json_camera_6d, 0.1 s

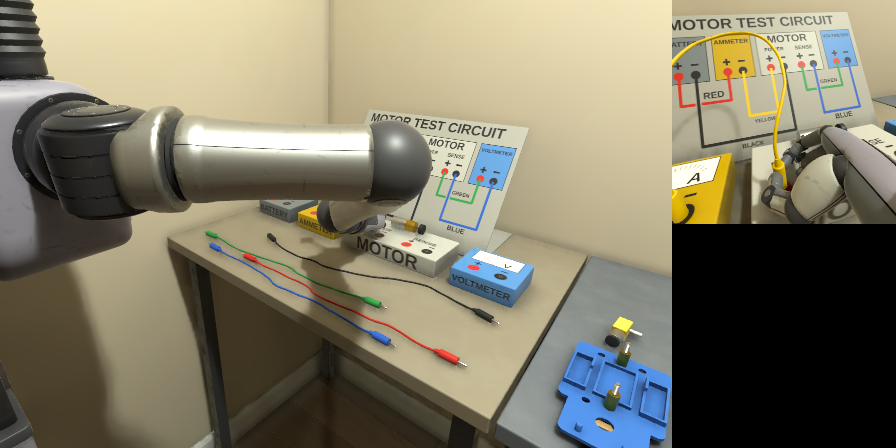R 60 -5 898, -18 22 96, 97 -14 21, 2, tips 17 28 91, 16 48 92, 6 38 53, -8 36 47. Base. Camera 404, 1 -92 -39
{"arm": {"position": [0.060, -0.005, 0.898], "rotation": [-0.178, -0.966, 0.187, 0.968, -0.137, 0.212], "gripper": 0.002, "thumb": [0.017, 0.028, 0.091], "index": [0.016, 0.048, 0.092], "middle": [0.006, 0.038, 0.053], "ring": [-0.008, 0.036, 0.047]}, "base": [0.000, 0.000, 0.000]}

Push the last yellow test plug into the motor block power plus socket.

{"arm": {"position": [0.060, 0.008, 0.901], "rotation": [-0.176, -0.965, 0.194, 0.968, -0.134, 0.214], "gripper": 0.000, "thumb": [0.016, 0.048, 0.079], "index": [0.019, 0.030, 0.079], "middle": [0.006, 0.037, 0.053], "ring": [-0.008, 0.036, 0.047]}, "base": [0.000, 0.000, 0.000]}
